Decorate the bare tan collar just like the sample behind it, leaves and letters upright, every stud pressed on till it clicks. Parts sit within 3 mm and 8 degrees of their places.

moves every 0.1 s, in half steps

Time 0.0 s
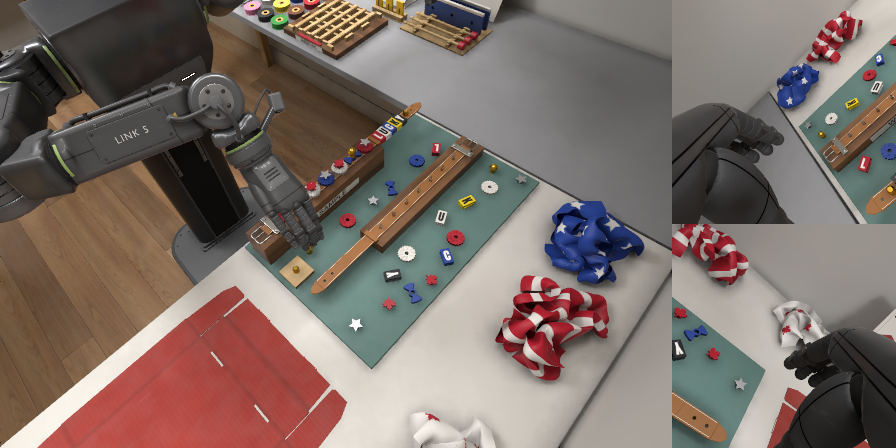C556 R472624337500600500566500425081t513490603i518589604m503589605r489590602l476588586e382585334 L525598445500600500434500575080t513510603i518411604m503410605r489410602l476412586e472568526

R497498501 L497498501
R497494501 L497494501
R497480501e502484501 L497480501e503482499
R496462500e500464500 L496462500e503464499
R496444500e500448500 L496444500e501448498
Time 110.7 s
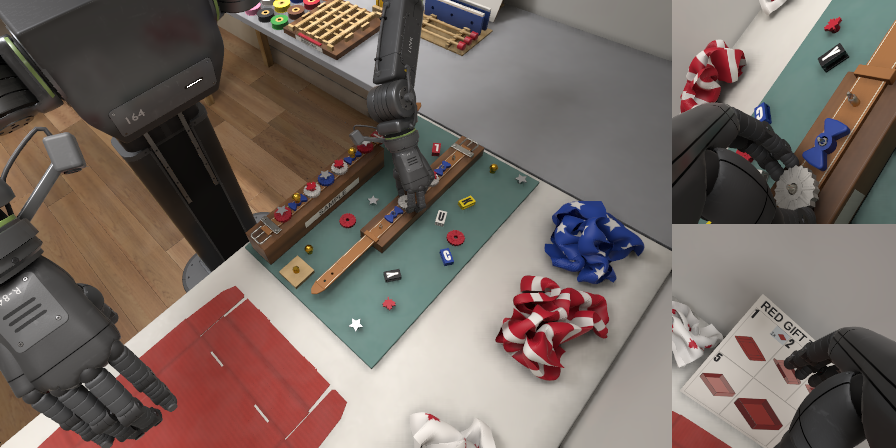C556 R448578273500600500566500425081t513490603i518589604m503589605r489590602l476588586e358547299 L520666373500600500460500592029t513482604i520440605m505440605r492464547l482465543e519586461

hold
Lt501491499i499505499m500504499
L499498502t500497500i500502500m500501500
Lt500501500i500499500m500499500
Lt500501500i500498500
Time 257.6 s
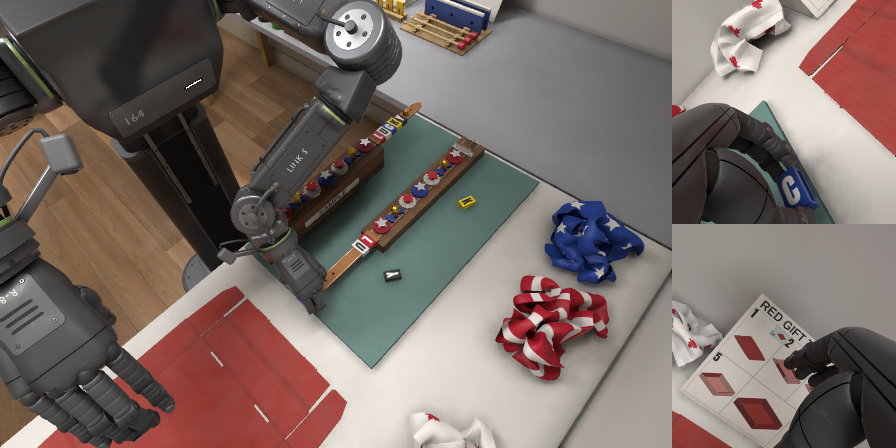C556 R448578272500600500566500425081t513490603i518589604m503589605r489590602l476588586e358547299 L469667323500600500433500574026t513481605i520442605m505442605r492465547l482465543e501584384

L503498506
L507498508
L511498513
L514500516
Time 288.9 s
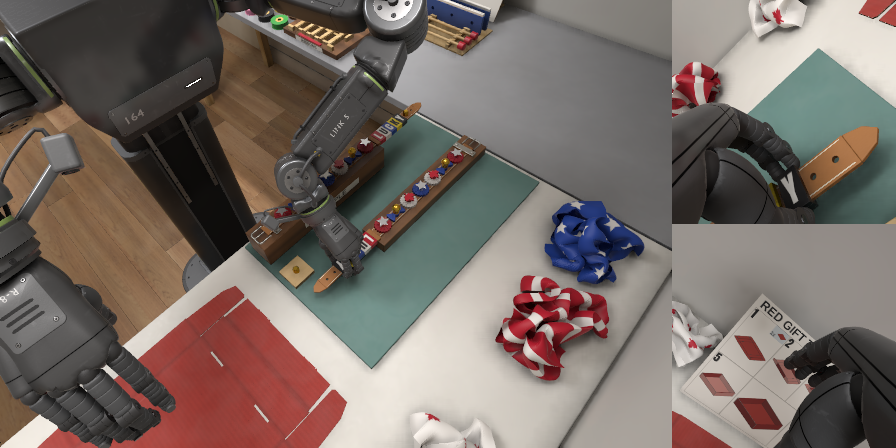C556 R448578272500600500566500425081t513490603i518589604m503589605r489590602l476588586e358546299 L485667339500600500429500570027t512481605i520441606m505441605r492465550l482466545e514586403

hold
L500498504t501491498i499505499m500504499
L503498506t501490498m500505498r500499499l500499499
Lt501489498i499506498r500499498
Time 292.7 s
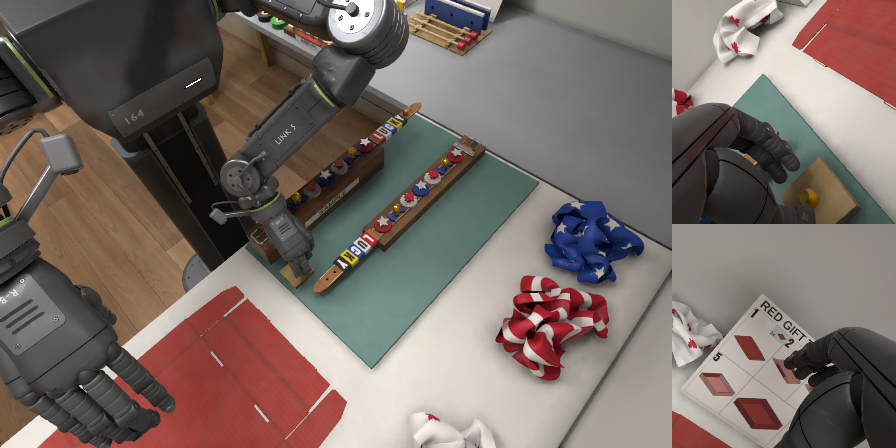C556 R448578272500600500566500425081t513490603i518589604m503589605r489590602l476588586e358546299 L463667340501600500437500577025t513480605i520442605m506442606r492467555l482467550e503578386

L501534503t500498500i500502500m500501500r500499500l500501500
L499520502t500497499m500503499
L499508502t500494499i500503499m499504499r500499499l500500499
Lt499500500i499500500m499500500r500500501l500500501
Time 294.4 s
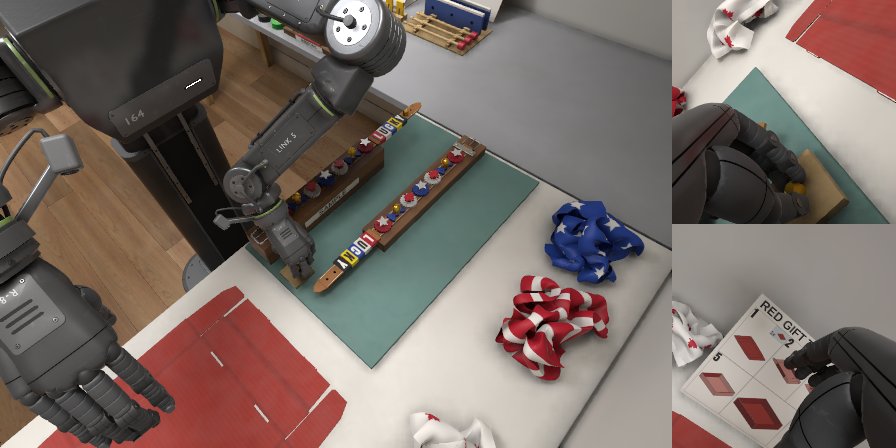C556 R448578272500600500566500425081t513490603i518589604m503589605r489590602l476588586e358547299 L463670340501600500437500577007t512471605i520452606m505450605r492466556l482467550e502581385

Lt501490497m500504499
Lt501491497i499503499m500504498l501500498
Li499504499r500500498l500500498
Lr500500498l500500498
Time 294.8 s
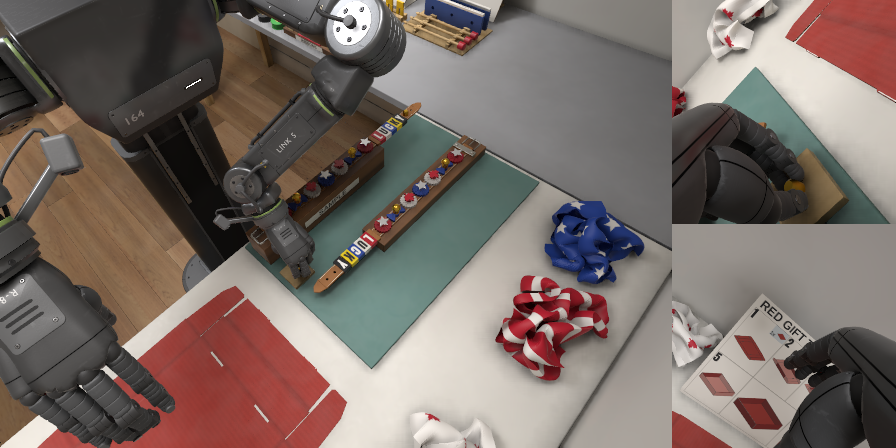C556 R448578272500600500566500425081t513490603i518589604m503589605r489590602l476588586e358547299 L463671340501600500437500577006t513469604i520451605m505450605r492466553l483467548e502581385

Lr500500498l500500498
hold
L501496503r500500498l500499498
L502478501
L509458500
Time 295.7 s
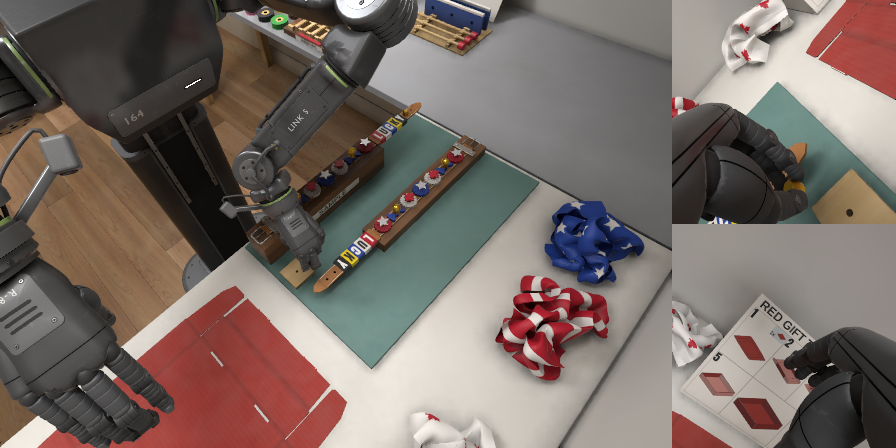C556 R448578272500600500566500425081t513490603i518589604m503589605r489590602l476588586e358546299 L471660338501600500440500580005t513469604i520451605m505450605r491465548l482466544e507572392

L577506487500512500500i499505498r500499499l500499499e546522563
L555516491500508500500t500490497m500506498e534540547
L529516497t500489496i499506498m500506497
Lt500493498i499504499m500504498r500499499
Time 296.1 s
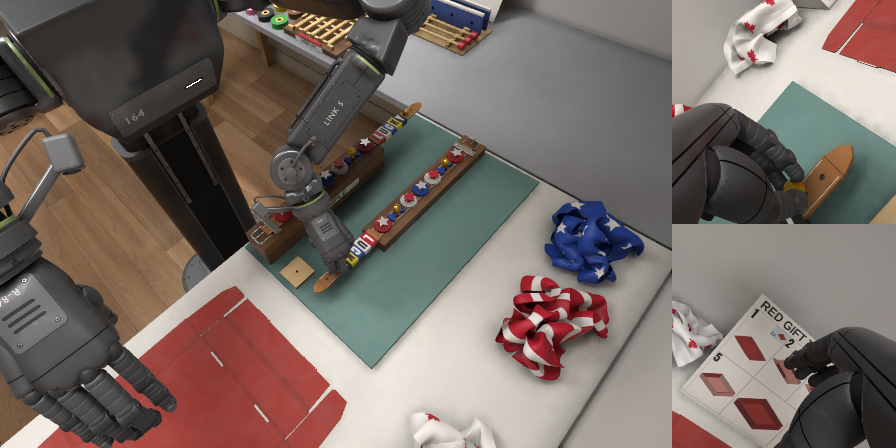C556 R448579273500600500566500425081t513490603i518589604m503589605r489590602l476588586e358547299 L481662336500600500444500583005t513469604i520452605m505450605r491464548l482465543e513576400

hold
hold
hold
L499504502
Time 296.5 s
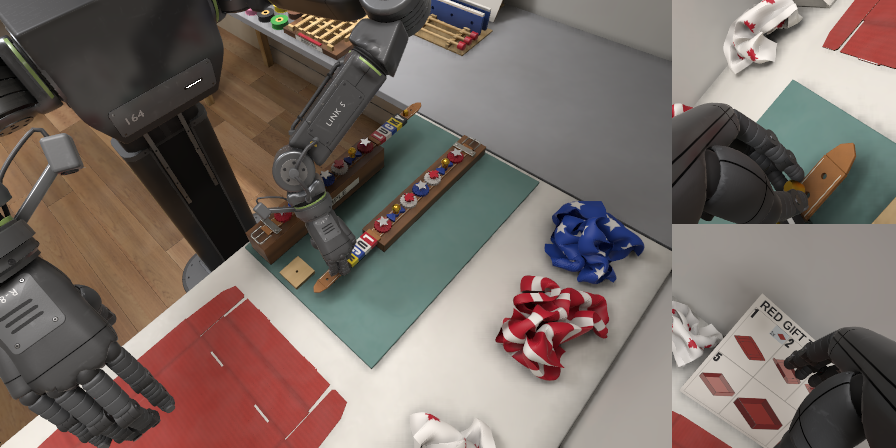C556 R448578272500600500566500425081t513490603i518589604m503589605r489590602l476588586e358547299 L482662336500600500445500583005t513469605i520452605m505450605r491464547l482465543e513577401

L499508502
L499510502
L499510502
L499508502
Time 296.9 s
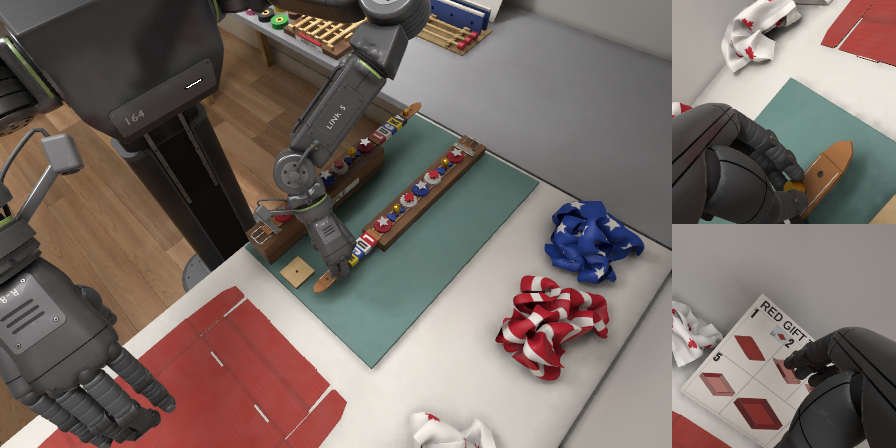C556 R448578272500600500566500425081t513490603i518589604m503589605r489590602l476588586e358547299 L482664336500600500445500583005t513469605i520452605m505450605r491464547l482465543e513578401

hold
L499500502
hold
hold
L499502502t499491497m501505498
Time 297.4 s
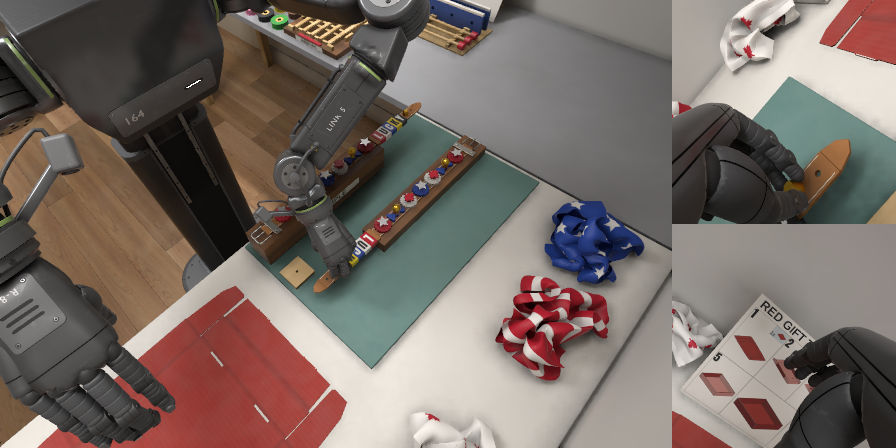C556 R448578272500600500566500425081t513490603i518589604m503589605r489590602l476588586e358547299 L482665336500600500445500583005t513469605i520452605m505450605r491464547l482465543e513579400

L499506502t499490496i499505498
L499510502m500505498
L499510502
Lt501490497
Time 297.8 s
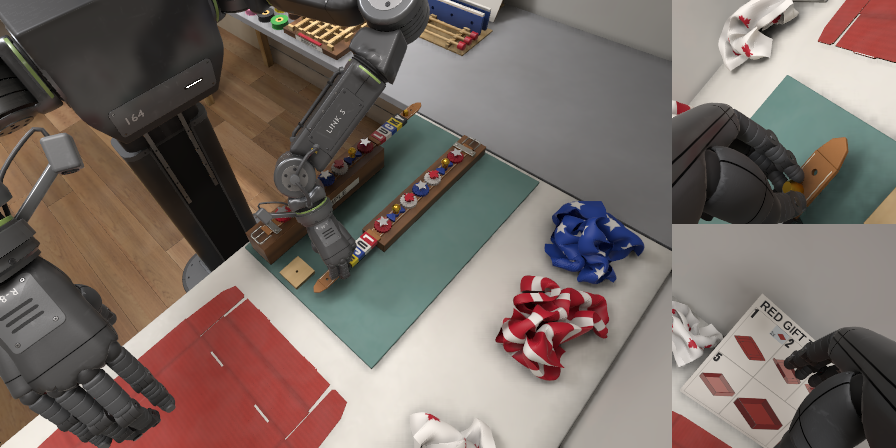C556 R448578273500600500566500425081t513490603i518589604m503589605r489590602l476588586e358547299 L482666336500600500445500583005t511469604i519453605m505450605r491464547l482465543e513580400

L501506503t501488496m500506497
Lt502486495i499505498
Lt502485495m500507497
hold
Lt502486495
L499502502t501490497i500504499m500505499
L499500502t501492498i500502499m500504499
L499498502t501494498m500503499
L499496502t501496499i499501500r500501501l500501501
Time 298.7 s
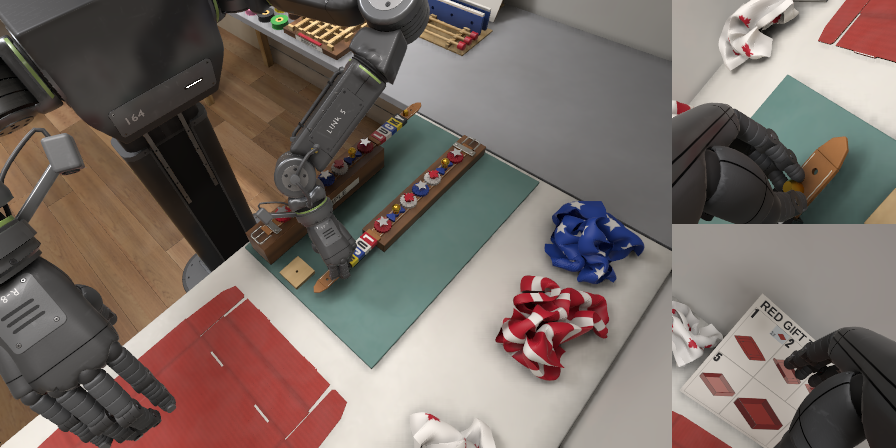C556 R448578272500600500566500425081t513490603i518589604m503589605r489590602l476588586e358547299 L482666336500600500445500583005t512470604i520452605m505450605r491464547l482465543e513580400

L499492502m500502499r500501502l501501502
L499490502t500497499i500501500r500501503l501501503
L499490502i500501500r500501503
Lt500497500m500502500r500501503l500501502
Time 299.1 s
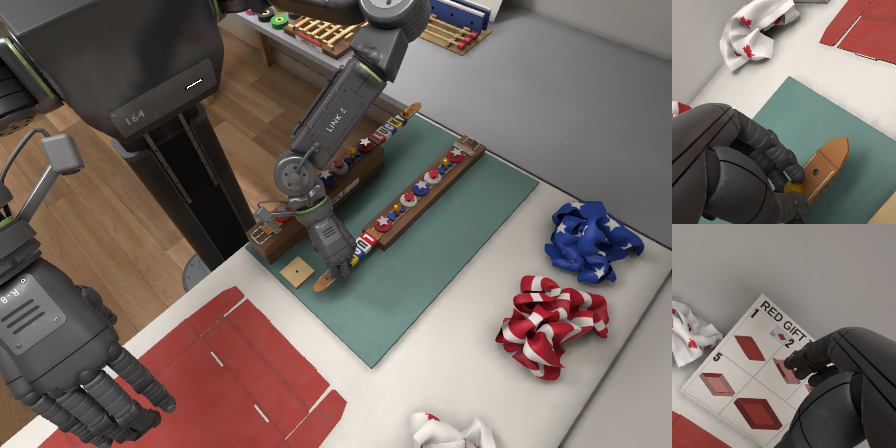C556 R448578272500600500566500425081t513490603i518589604m503589605r489590602l476588586e358547300 L482665336500600500445500583007t512470605i520452605m505450605r492465550l482466546e513579401

Ll500501502
Lt501497499i500500499r500500502
hold
Ll500500501
L501496503t500499500
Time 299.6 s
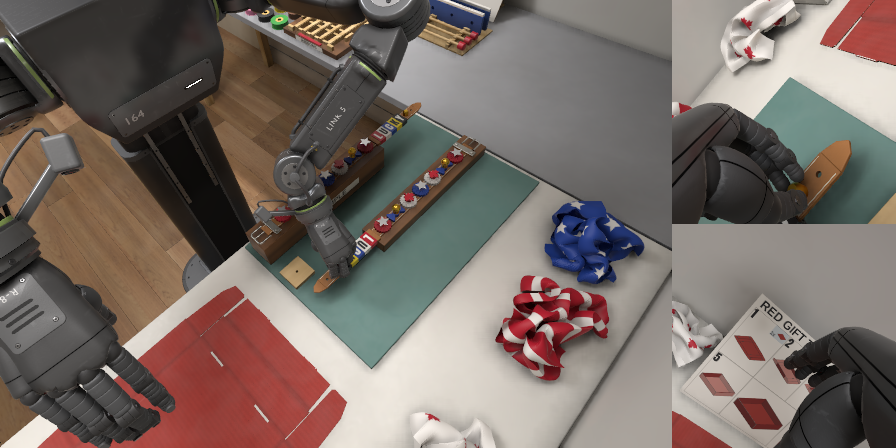C556 R448578272500600500566500425081t513490603i518589604m503589605r489590602l476588586e358547299 L482664336500600500445500583005t513469604i520452604m505450605r492466553l482467548e513579401

L499474502t500500501m500501500
L500448504t500501500m500499500l500500499e502460508
L500412509500498500500t500503500i500498500m500497500e504436518
L504390518500494500500t500509500i500492501m500492500r500500501l500500501e506420531
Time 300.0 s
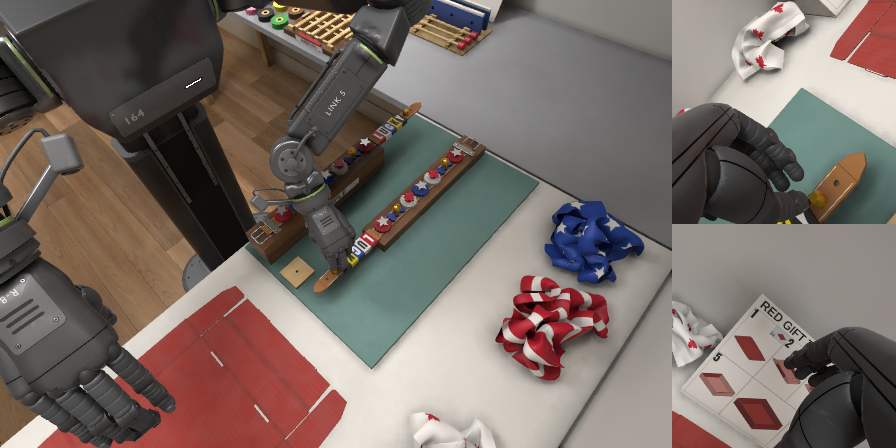C556 R448578272500600500566500425081t513490603i518589604m503589605r489590602l476588586e358546299 L482655337500600500444500583007t512470604i520451604m505449605r492466553l482467547e514573402

L508382540500484500500t500514500i500486501m500487500r500500502e510420549
L514388564500474500500t500517500i500483501m500484500l501501502e513428561
L518418593500464500500t500518500i500482500m500482500l501500501e515444569
L523450610500458500500t500516500i500485500m500486500r500501501l501500501e512446567
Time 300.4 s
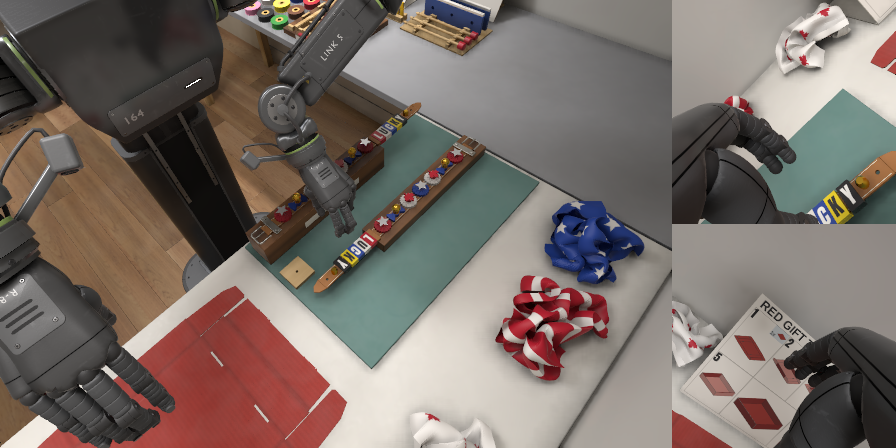C556 R448578272500600500566500425081t513490603i518589604m503589605r489590602l476588586e358546299 L484638348500600499432501573046t512489605i520431606m505430606r492466555l482467549e516561412

L526480618502454501500l500500501e504450556
L526496613502456501500e494446542
L521506593503462499500e490454524
L515512569503472499500e493472512
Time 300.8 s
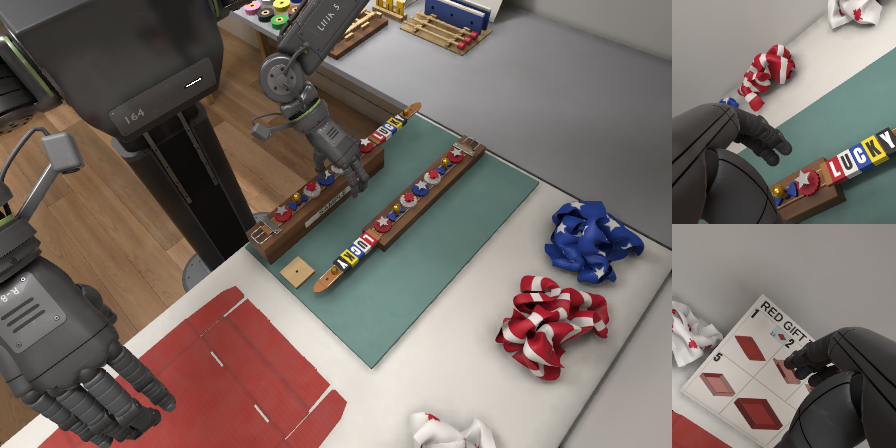C556 R448578273500600500566500425081t513490603i518589604m503589605r489590602l476588586e358546299 L488637365500600499417501555060t512497605i520424606m505424605r492467555l482467550e516552421

L508510540
hold
L501502507
hold
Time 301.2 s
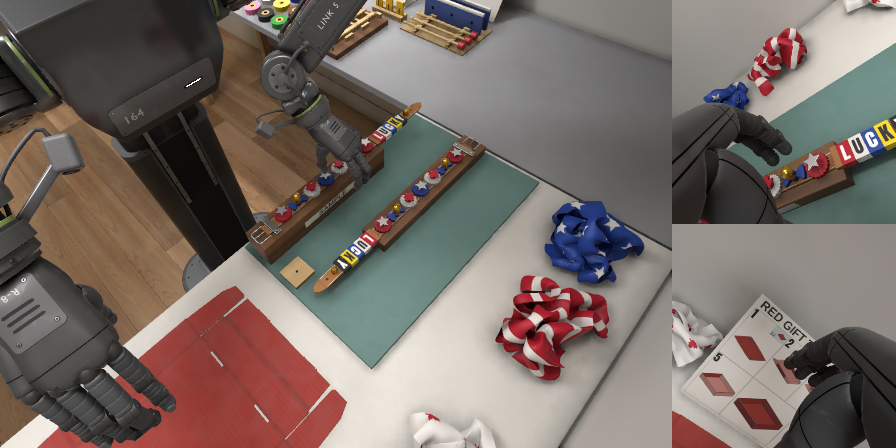C556 R448578273500600500566500425081t513490603i518589604m503589605r489590602l476588586e358546299 L489638369500600500414500551060t512497605i520424606m505424605r492467555l482467550e515551421

hold
hold
hold
hold
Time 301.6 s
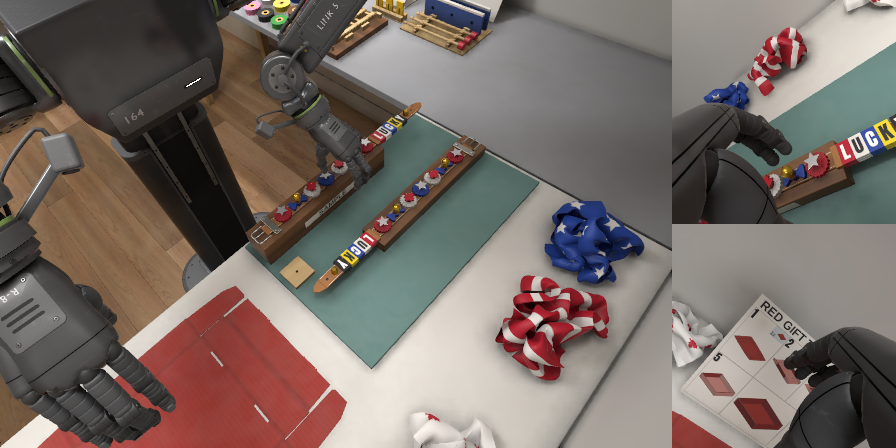C556 R448578273500600500566500425081t513490603i518589604m503589605r489590602l476588586e358546299 L489638369500600500414500551060t512497605i520424606m505424605r492467555l482467550e515551421

hold
hold
hold
hold
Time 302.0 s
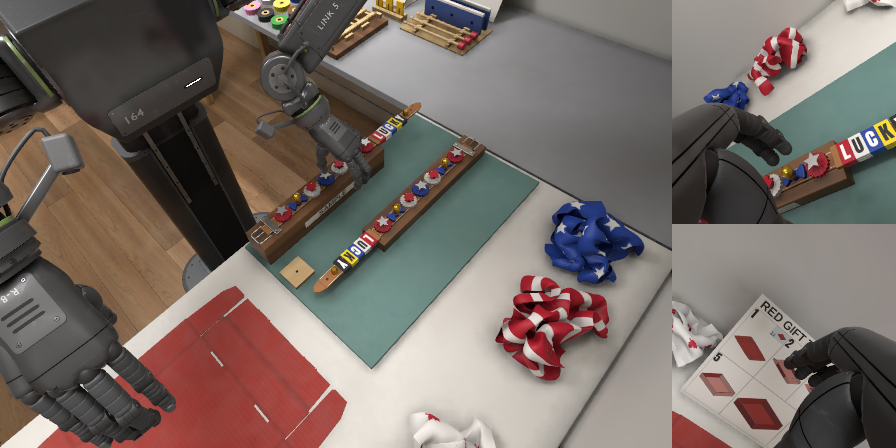C556 R448578273500600500566500425081t513490603i518589604m503589605r489590602l476588586e358546299 L489638369500600500414500551060t512497605i520424606m505424605r492467555l482467550e515551421

done
